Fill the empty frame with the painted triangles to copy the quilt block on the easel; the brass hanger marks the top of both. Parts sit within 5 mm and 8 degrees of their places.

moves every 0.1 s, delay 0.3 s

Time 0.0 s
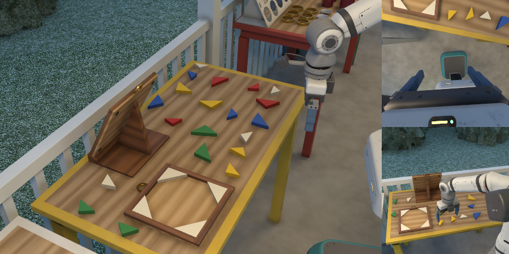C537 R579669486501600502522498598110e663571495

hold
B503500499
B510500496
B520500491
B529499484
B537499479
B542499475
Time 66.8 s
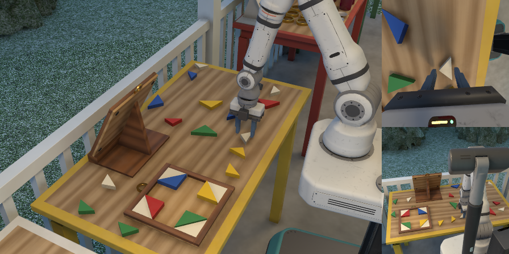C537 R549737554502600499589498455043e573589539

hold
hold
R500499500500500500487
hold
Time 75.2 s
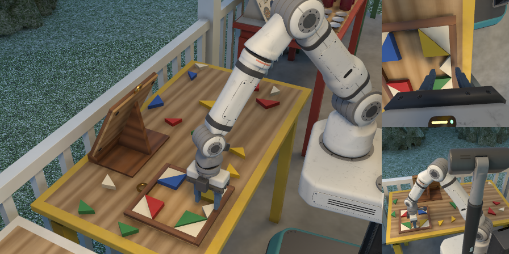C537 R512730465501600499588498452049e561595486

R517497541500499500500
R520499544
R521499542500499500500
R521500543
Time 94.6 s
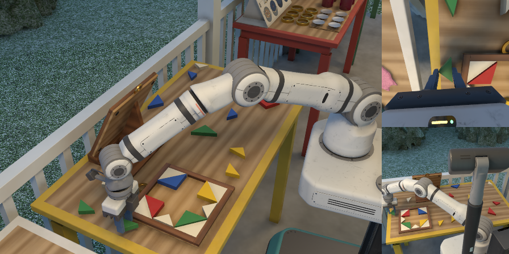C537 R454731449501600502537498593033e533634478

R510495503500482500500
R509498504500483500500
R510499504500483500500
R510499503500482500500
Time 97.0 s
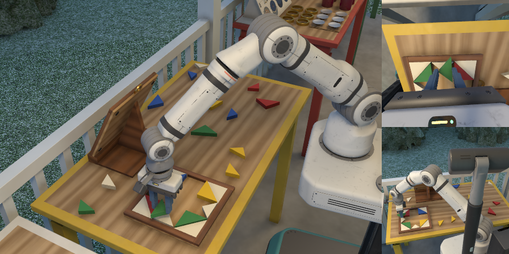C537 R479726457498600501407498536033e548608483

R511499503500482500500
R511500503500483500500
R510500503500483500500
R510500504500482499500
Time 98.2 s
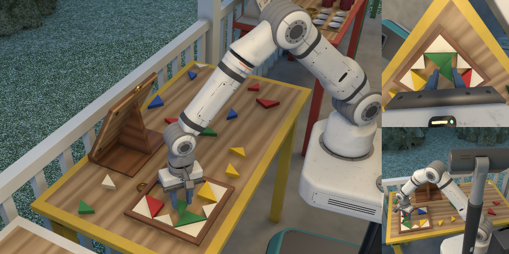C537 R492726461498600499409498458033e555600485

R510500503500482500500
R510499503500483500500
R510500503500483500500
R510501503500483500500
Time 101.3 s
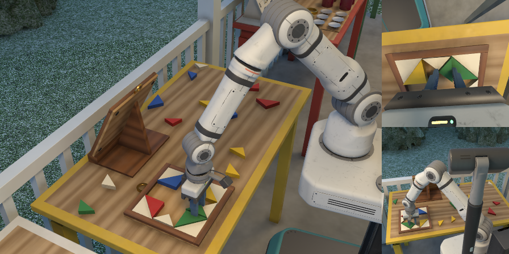C537 R504735463498600498453498412033e555600484

hold
hold
R500500500500500500517
hold
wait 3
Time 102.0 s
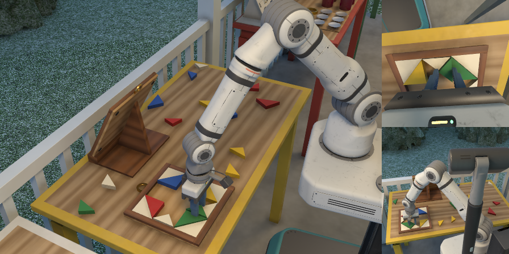C537 R504735463498600498453498412034e556600484

hold
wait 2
R500497500
R500493500
R500488500
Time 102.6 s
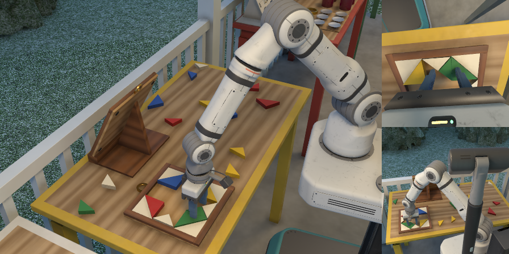C537 R504735463498600498453498412050e556600484

R500486500
R500490500
hold
hold
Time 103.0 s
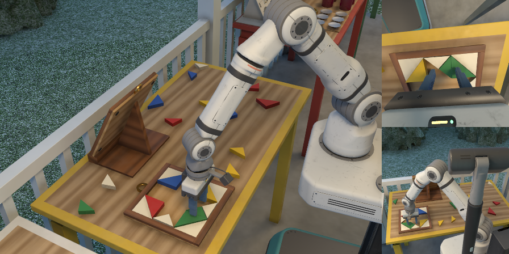C537 R504731463498600498453498412050e557599485

hold
R500496501
R501492502
R504489508500503500500
R509489516500506500500
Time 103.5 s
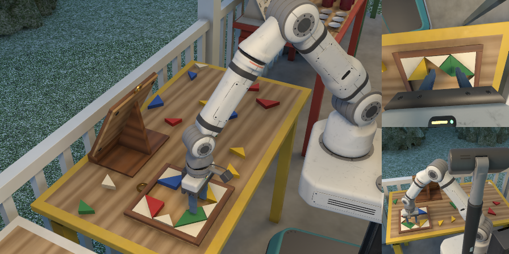C537 R504730463498600498453498412050e559597485

R515493525500510500500
R519497532500514500500
R522500535500516500500
R522500536500516500500
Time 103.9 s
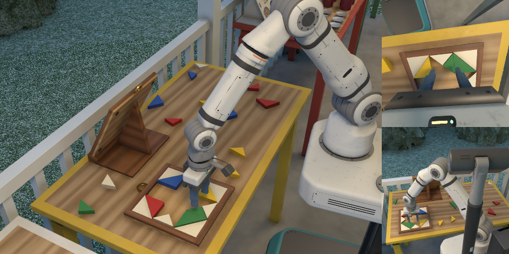C537 R507725468498600498447498415050e563592490

R522500537500515499500
R522501538501515499500
R523500539501516500500
R523499538500516500500
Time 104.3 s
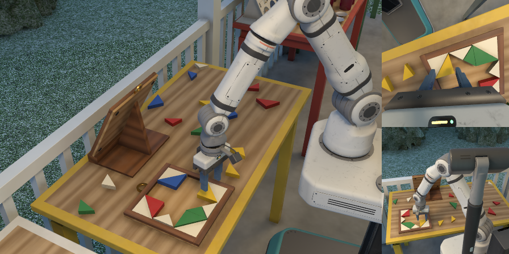C537 R516725483498600498429497430050e567588498

R522503538500515500500
R518508535501513500500
R511516523501509499500
R505521510
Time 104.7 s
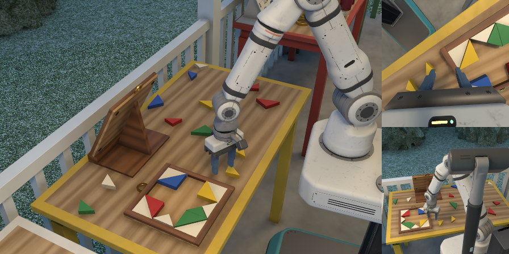C537 R525725500498600498414497448050e572584506

R501518502
R500511499
hold
hold
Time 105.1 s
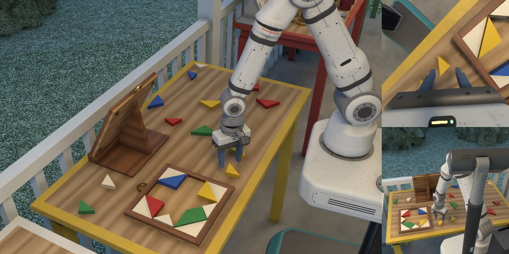C537 R530733508498600499409498458050e566588509

R500500500
hold
hold
hold
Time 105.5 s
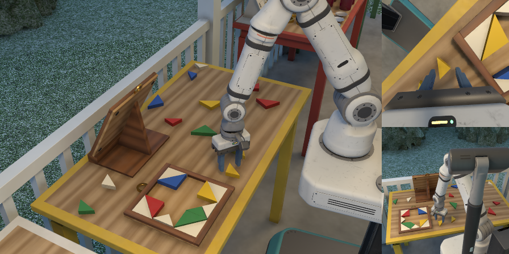C537 R530734508498600500409498458050e565588509

R501502500500501500503
R501505500500501500494
R501508499
R502509499500500500490
R502508499
R501505500
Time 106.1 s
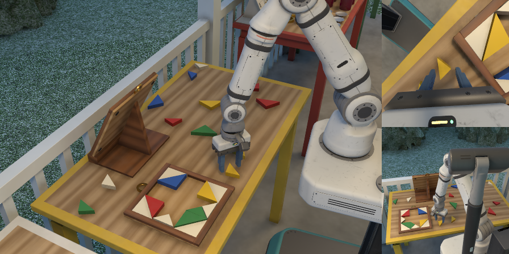C537 R530736508498600500409498458053e563590509

R500502500
hold
R500500500500500501486
hold
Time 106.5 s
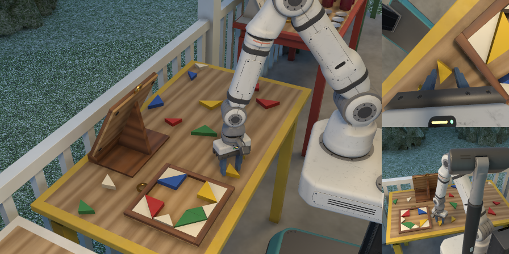C537 R531739508499600500409499458043e561591509

R501500500500500500500
hold
hold
hold
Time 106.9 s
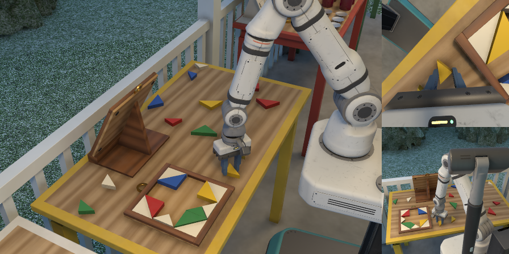C537 R531739508498600500409498458033e561591509

R500497500
R500493501
R500485501
R500479501500501500500
R496475497500505500500
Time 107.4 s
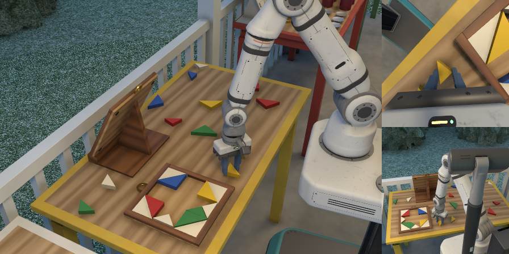C537 R531738508498600500409498458033e562590509

R491474493500509500500
R486482489500513499500
R484492487500516499500
R481499486500518500500
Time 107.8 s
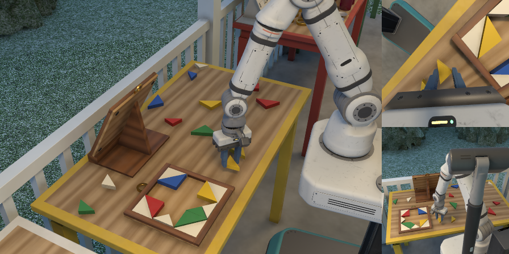C537 R529728507498600500406498465033e571584508

R480500486500518501500
R480500486500518501500
R481500486499518500500
R481500486499517500500
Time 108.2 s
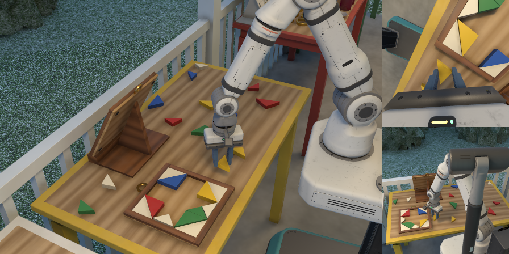C537 R522726502498600501401498487033e570585506

R481500486500517500500
R481500486500518500500
R482500487500518500500
R483502488500517500500
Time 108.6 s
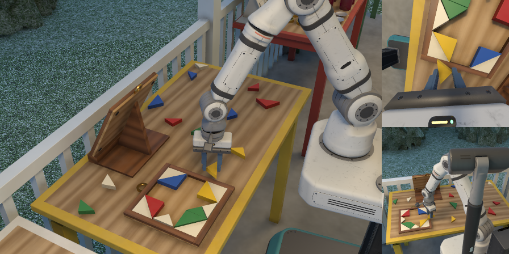C537 R512726495498600501401498517033e565589502

R485504489500515501500
R488507492500511501500
R492510495499507500500
R495511498
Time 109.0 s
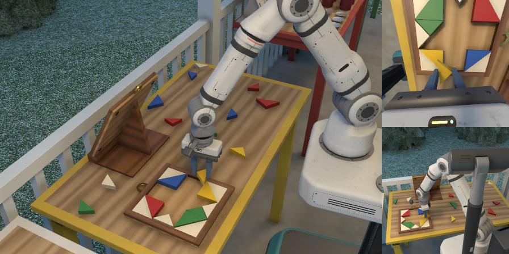C537 R505727490498600502409498541033e561592499

R498509500500501500500
R500504501
hold
hold
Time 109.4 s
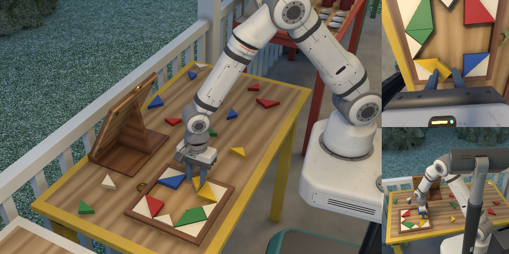C537 R502731489499600501412498547033e557595498

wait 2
R500500500
R500501500
R500502500
R500502500
R500502500
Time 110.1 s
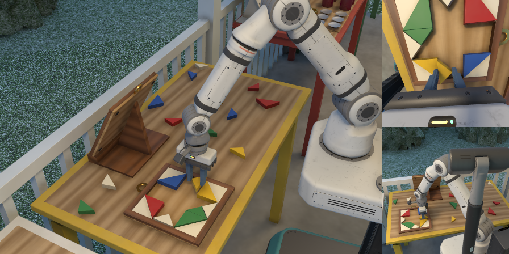C537 R503731489498600501412498547033e556596498

R500503500
R500504500
R500504499
R500504499
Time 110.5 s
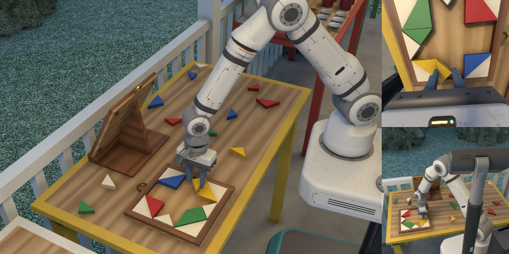C537 R502732489498600501412498547033e556596498

R500504500
R500503500
hold
R501500499
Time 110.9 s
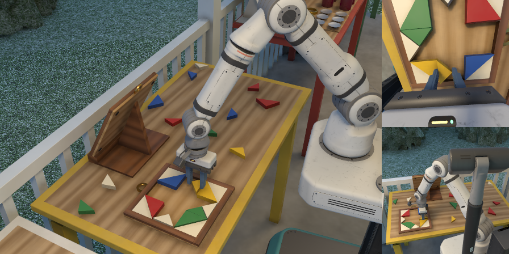C537 R502734489498600501412498547033e554598498

hold
hold
hold
hold
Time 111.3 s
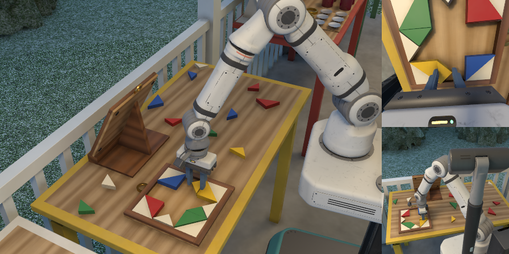C537 R503735489498600501412498547033e554598498

hold
hold
R500500502
hold
R501500501
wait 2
R500500500
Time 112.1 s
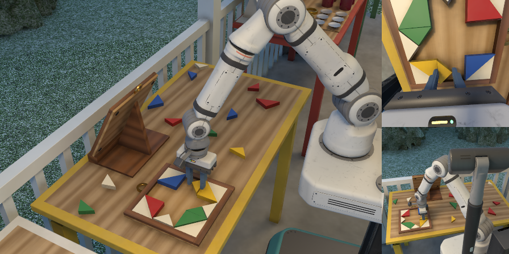C537 R503735489498600501412498547033e554598498

hold
hold
R500500500500500500516
hold
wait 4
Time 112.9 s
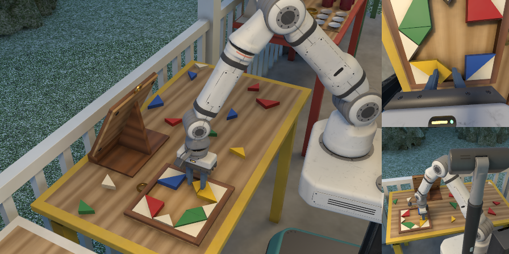C537 R503735489498600501412498547042e554598498

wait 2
R501497500
R501493500
R500488500
R500485500
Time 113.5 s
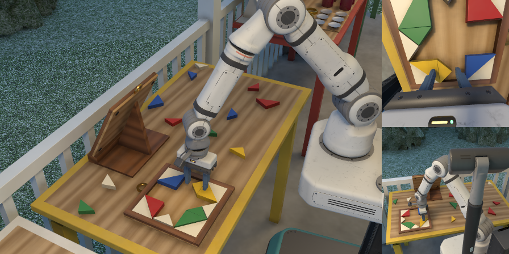C537 R503735489498600501412498547049e554597498

R500489500
hold
hold
hold
